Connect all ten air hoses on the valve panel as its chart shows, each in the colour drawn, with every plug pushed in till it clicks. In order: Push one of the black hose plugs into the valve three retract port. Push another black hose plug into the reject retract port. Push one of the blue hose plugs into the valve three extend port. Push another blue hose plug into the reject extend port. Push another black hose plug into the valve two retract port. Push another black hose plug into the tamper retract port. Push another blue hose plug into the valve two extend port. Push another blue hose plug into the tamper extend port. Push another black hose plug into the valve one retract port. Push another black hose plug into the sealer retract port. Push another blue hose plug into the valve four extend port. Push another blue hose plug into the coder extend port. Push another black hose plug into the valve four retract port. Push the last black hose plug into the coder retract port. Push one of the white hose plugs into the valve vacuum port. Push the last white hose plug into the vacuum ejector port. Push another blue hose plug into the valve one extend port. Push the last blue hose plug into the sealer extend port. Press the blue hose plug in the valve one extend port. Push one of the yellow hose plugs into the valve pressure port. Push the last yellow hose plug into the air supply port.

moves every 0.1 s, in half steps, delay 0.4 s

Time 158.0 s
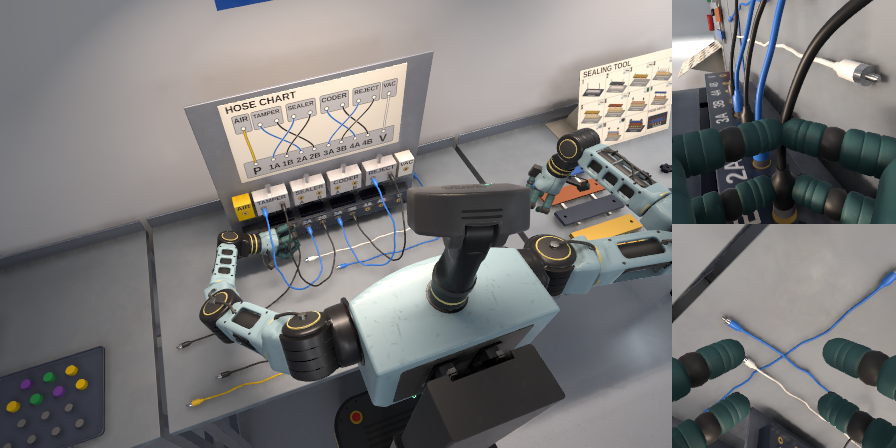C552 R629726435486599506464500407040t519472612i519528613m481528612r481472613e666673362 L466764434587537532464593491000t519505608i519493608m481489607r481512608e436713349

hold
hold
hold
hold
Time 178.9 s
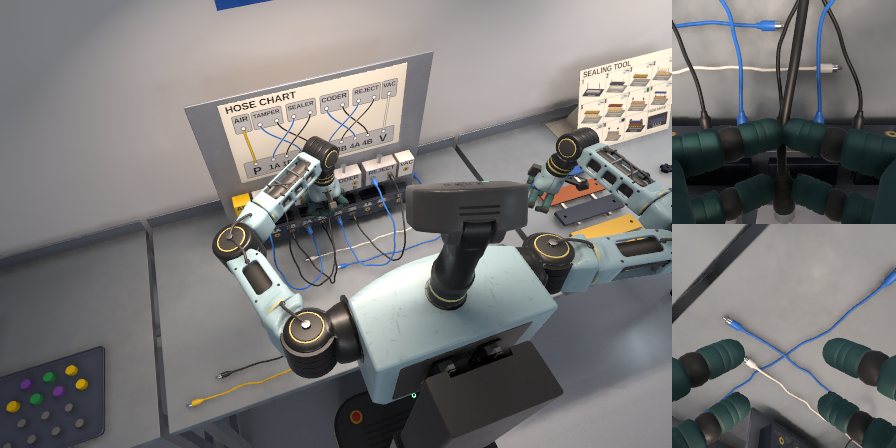C552 R629726436486599505464500407040t519472612i519528613m481528612r481472613e666673362 L488732435501600497405500469000t519506608i519492608m481488608r481512607e445686373

L494496516
L490498518
L490500518
L490500518
L491500519
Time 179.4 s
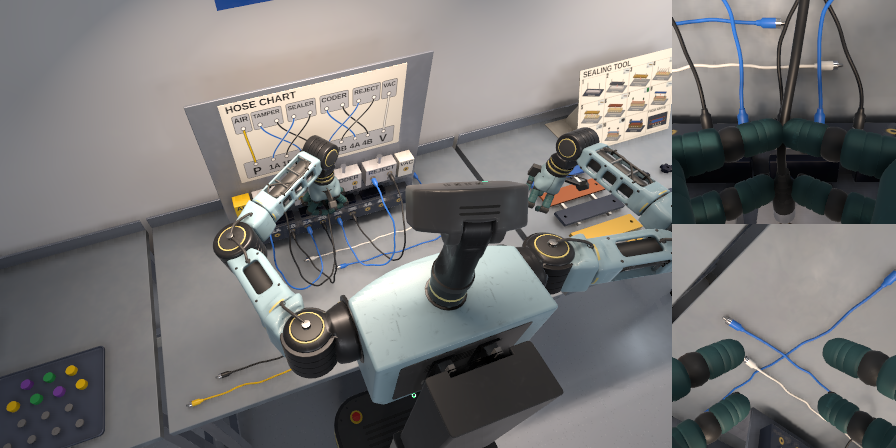C552 R629726436486599505464500407040t519472612i519528613m481528612r481472613e666673362 L488731436501600497405500469000t519506608i519492608m481488608r481512607e446686374

L490500520
L490502520
hold
hold
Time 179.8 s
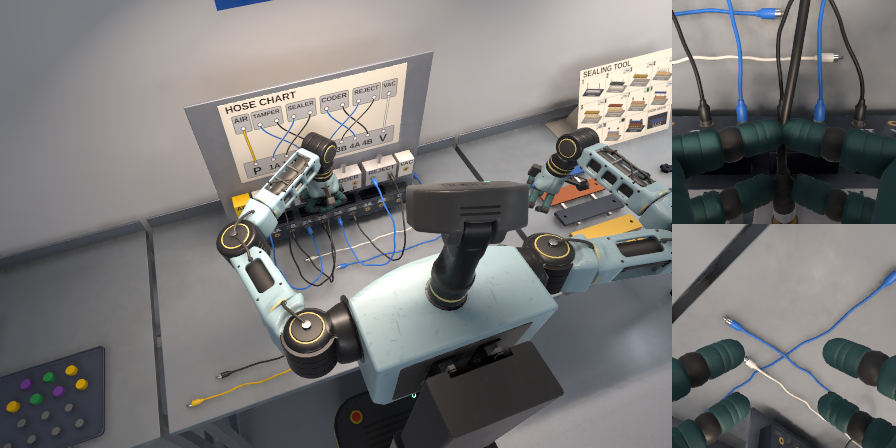C552 R629726436486599505464500407040t519472612i519528613m481528612r481472613e666673362 L487731439501600497405500469000t519506608i519492608m481488608r481512607e447685375

L495502506
L498500496
L498500496
hold
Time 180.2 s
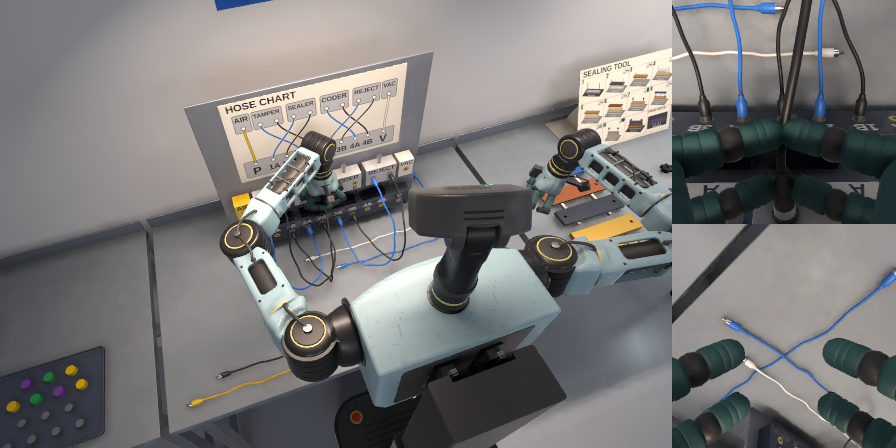C552 R629726435486599506464500407040t519472612i519528613m481528612r481472613e666673362 L486731440500600498405500469000t519506608i519493608m481488608r481512607e449685376

hold
hold
Lr500489493
Lt500497497i500506495m500507495r500493496
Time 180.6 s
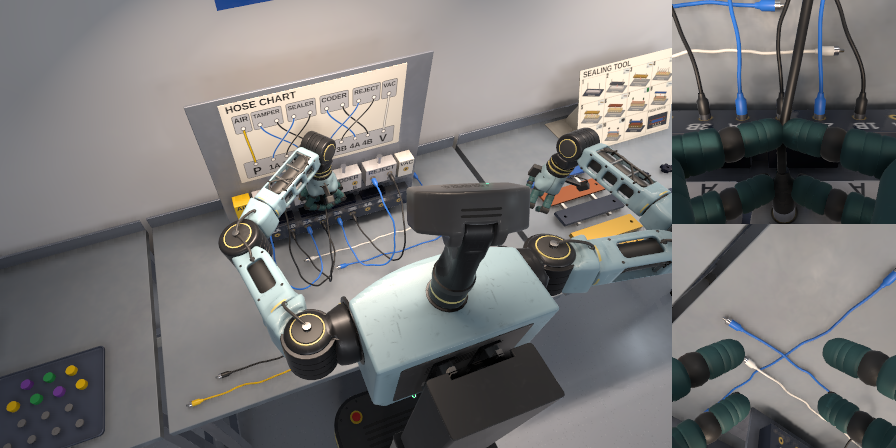C552 R629726436486599505464500407040t519472612i519528613m481528612r481472613e666673362 L486731440500600498405500469000t519506608i519493608m481488608r481512607e448685376

Lt500507500i500496499m500499499r500502500
Lt500512501i500488501m500493501r500508502
Lt500514501i500487501m500492501r500509501
Lt500509501i500490502m500493502r500508502
Lt500504500i500496501m500497501r500503501
hold
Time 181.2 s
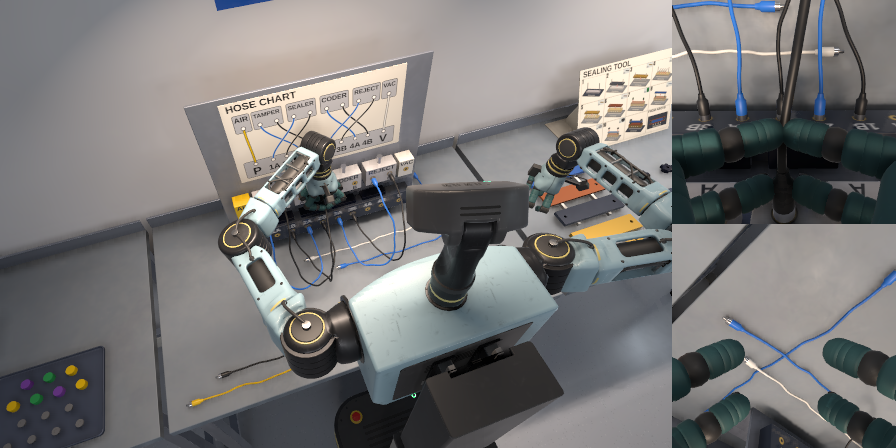C552 R629726436486599505464500407040t519472612i519528613m481528612r481472613e666673362 L486731440501600498405500469000t519508608i519492607m481487608r481512607e448685376

Lt500499500
hold
hold
R496514507499522499500 L500480494t500508503i500492503m500492503r500508503
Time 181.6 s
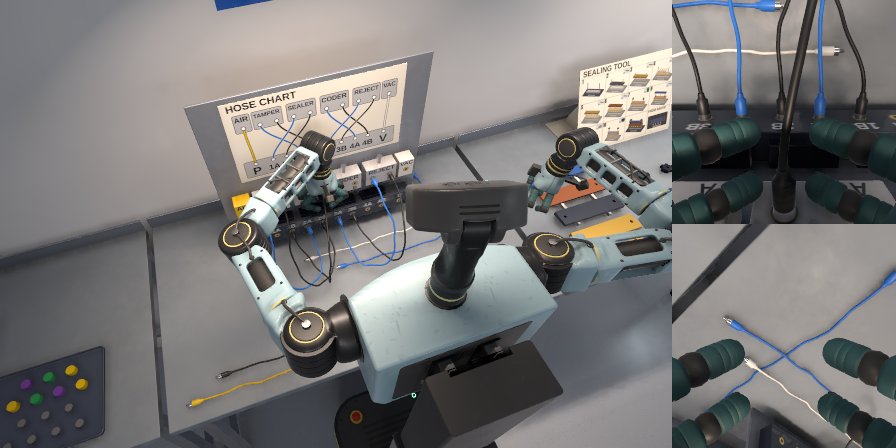C552 R629726436486599505464500407040t519472612i519528613m481528612r481472613e666673362 L486732441501600497405500469024t519521609i519480609m481480609r481521609e448685376

R494528519498546496500 L496462486
R489544530497572494500 L478446464501508499500t500507503i500493503
R488554537497586494500 L453442439503516500500e438478455
R485558540497592494500 L422452413504526501500
R485560540497596494500 L398462392504532501500
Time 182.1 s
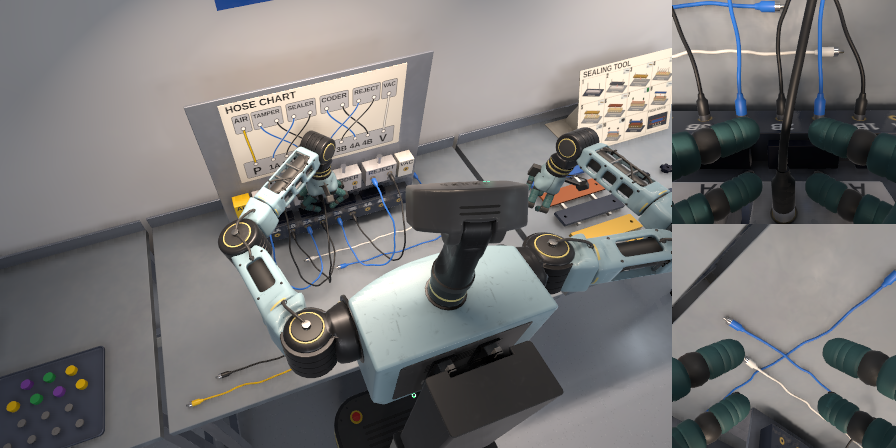C552 R629726436486599505462500408040t519472612i519528613m481528612r481472613e666673362 L486731440501600497405500469027t519521610i519479610m481479610r481522610e448685376

R485560540496596496500 L385472380506536500500
R487560542496598496500 L379476375506538500500
R488560543494596497500 L379480375507540501500
R487562545494598497500 L379484375504540501500
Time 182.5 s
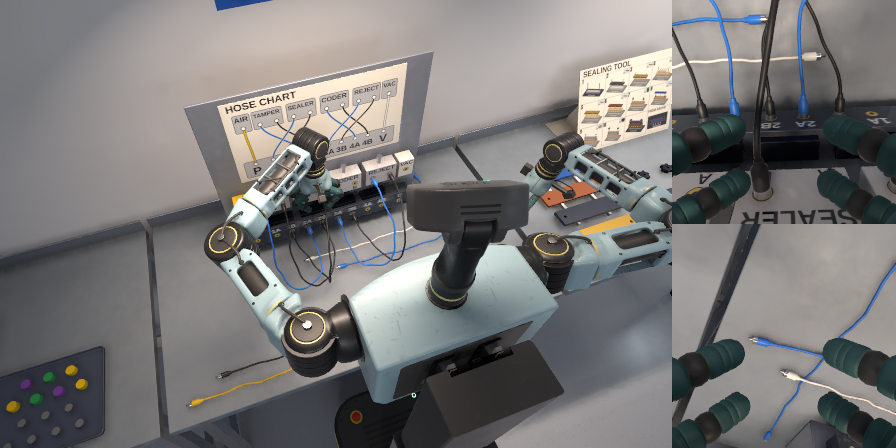C552 R628734442492599508427499431040t519472612i519528613m481528612r481472613e665673369 L481723433501600499403500476040t519528613i519472613m481472612r481528612e440682370

R487562545494596497500 L377494373504540501500
R487562545494598500500 L377502373506540500500
R488560543494596500500 L377512373506540500500
R490560544496598502500 L377518373506540500500
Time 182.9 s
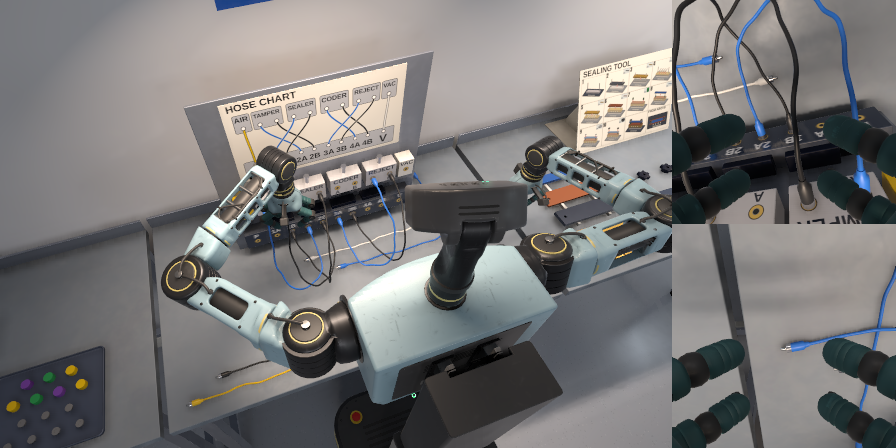C552 R625744449498600507403499478040t519472612i519528613m481528612r481472613e662676379 L463718415501600504400501495040t519528613i519472613m481472612r481528612e424682349

R490562544496596502500 L379524375504540498500
R490560544494596503500e462526552 L380528376504538498500
R491556540496588504500e461524549 L385528380506538497500e547466362
R492548536497578503500 L391528385507536498500
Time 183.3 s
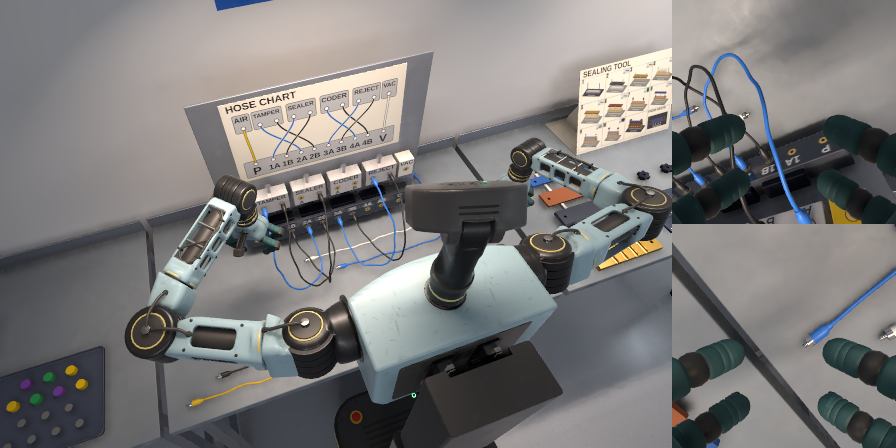C552 R624754457501600503405500530040t519472612i519528613m481528612r481472613e658681389 L444718396502600508402501517040t519528613i519472613m481472612r481528612e417680321

R496532523500552503500 L409522404507530498500
R498516511501528501500 L431516427503522500500
L459510455
L480504477500506500500
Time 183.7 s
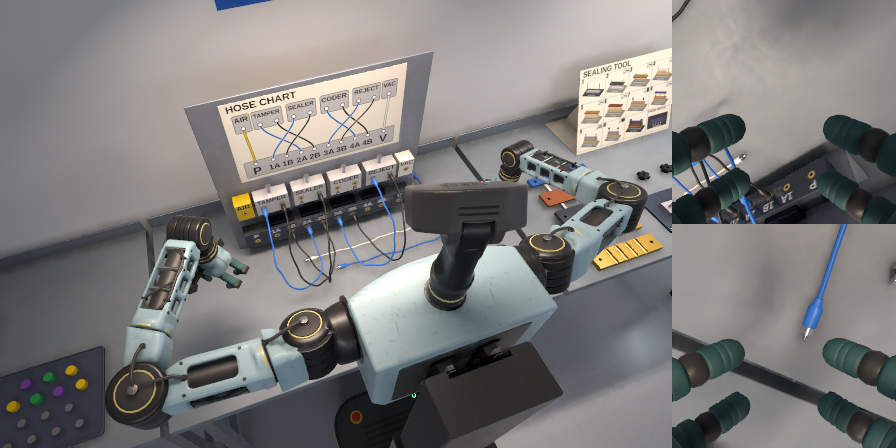C552 R622764464500600499433501574040t519472612i519528613m481528612r481472613e652685398 L425723376505599511408501538040t519528613i519472613m481472612r481528612e421673294

hold
hold
hold
hold
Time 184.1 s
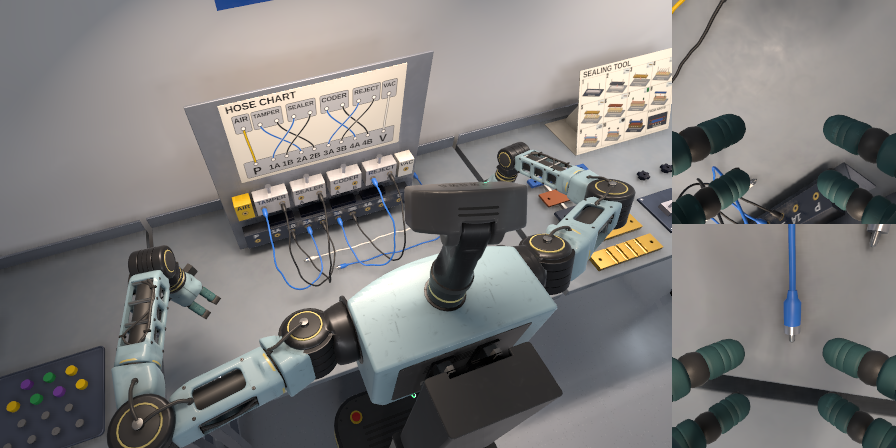C552 R621768467498600499451500587040t519472612i519528613m481528612r481472613e649687401 L412726363508599513414501551040t519528613i519472613m481472612r481528612e427670282

hold
hold
R501500499
R503500500
hold
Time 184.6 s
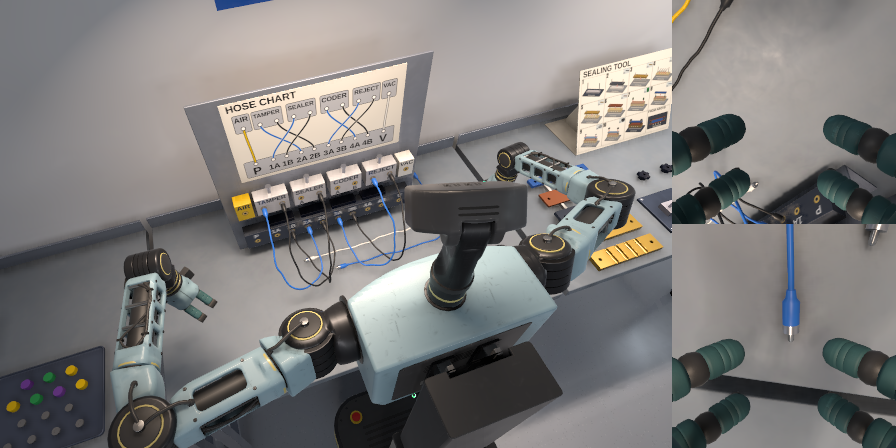C552 R621768467498600499451500587040t519472612i519528613m481528612r481472613e649687400 L411726362508599513414501552040t519528613i519472613m481472612r481528612e428670282

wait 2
B500501500
B500509499
B500521499
R496496496 L496502496 B500531498
